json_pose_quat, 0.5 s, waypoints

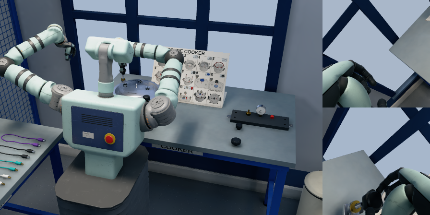R 508 105 1060, 0 0 -100, 99 16 0, 19, tips 13 17 91, 14 60 92, 5 38 53. L 464 377 1116, 0 0 -100, -100 0 0, 18, tips 14 -18 91, 14 -60 92, 5 -37 63. Base. Camera -1154 -606 1924, 82 25 -52, 28 -96 -1
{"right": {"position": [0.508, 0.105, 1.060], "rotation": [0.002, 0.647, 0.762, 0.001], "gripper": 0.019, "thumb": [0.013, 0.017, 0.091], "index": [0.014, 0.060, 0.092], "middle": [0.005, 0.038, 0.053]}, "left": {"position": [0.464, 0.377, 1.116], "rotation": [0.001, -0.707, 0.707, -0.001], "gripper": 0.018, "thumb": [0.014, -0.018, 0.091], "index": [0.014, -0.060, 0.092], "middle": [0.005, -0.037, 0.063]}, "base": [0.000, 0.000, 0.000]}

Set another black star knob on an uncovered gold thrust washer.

{"right": {"position": [0.507, 0.107, 1.054], "rotation": [-0.038, 0.647, 0.761, 0.016], "gripper": 0.004, "thumb": [0.013, 0.024, 0.088], "index": [0.015, 0.050, 0.089], "middle": [0.005, 0.037, 0.053]}, "left": {"thumb": [0.013, -0.018, 0.091], "middle": [0.005, -0.036, 0.062]}}
